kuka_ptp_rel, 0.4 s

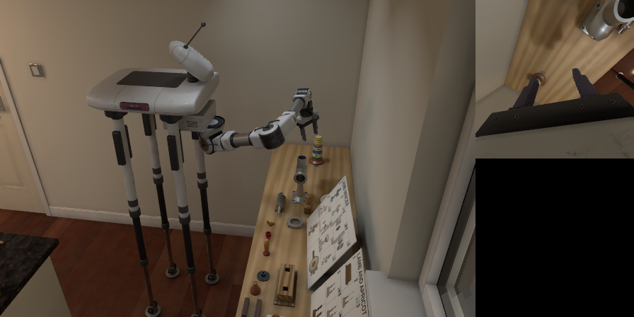R joints 30 109 -77 106 -78 91 122, 693 216 284, 19 6 -98, -67 -72 -18, 67. Torso joints 662. Base. Camera 760 -1635 1235, -20 84 -51, 98 22 -3

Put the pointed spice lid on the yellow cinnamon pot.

PTP_REL {A1 18.99, A2 -0.71, A3 6.10, A4 13.67, A5 -2.00, A6 -0.45, A7 -0.91}
GRIP(72.2)
